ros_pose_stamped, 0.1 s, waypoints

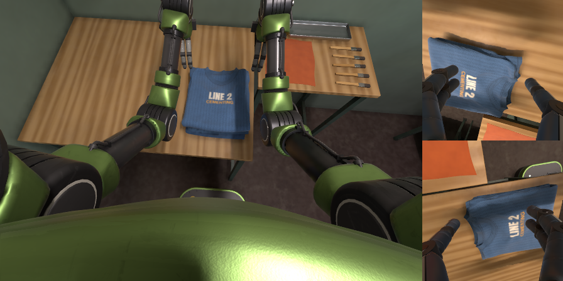R 676 -136 216, -15 2 -99, -99 6 15, 104, tips 0 -61 145, 12 60 147, -12 60 147. L 671 139 216, -14 -2 -99, 98 10 -14, 104, tips 0 61 146, 12 -60 147, -12 -60 147. Base. Camera 90 4 816, 34 3 -94, 7 -100 0
right_pose: {position: {x: 0.6757, y: -0.1363, z: 0.2162}, orientation: {x: 0.682, y: -0.728, z: -0.056, w: 0.048}}
right_gripper: {position: 0.1043}
right_thumb: {thumb_x: 0.0000, thumb_y: -0.0613, thumb_z: 0.1454}
right_index: {index_x: 0.0115, index_y: 0.0603, index_z: 0.1467}
right_middle: {middle_x: -0.0115, middle_y: 0.0601, middle_z: 0.1466}
left_pose: {position: {x: 0.6713, y: 0.1393, z: 0.2156}, orientation: {x: -0.668, y: -0.741, z: 0.053, w: 0.046}}
left_gripper: {position: 0.1042}
left_thumb: {thumb_x: 0.0000, thumb_y: 0.0609, thumb_z: 0.1459}
left_index: {index_x: 0.0115, index_y: -0.0604, index_z: 0.1465}
left_middle: {middle_x: -0.0115, middle_y: -0.0603, middle_z: 0.1466}
base: {forward: 0.0000, left: 0.0000, turn_left: 0.000}

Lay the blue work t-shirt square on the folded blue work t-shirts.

right_pose: {position: {x: 0.6426, y: -0.1562, z: 0.2375}, orientation: {x: 0.683, y: -0.729, z: -0.037, w: 0.025}}
right_gripper: {position: 0.1047}
right_thumb: {thumb_x: 0.0000, thumb_y: -0.0615, thumb_z: 0.1453}
right_index: {index_x: 0.0115, index_y: 0.0606, index_z: 0.1467}
right_middle: {middle_x: -0.0115, middle_y: 0.0604, middle_z: 0.1466}
left_pose: {position: {x: 0.6368, y: 0.1583, z: 0.2358}, orientation: {x: -0.669, y: -0.742, z: 0.028, w: 0.021}}
left_gripper: {position: 0.1046}
left_thumb: {thumb_x: 0.0000, thumb_y: 0.0612, thumb_z: 0.1458}
left_index: {index_x: 0.0115, index_y: -0.0608, index_z: 0.1465}
left_middle: {middle_x: -0.0115, middle_y: -0.0607, middle_z: 0.1465}
base: {forward: -0.0010, left: 0.0000, turn_left: 0.000}
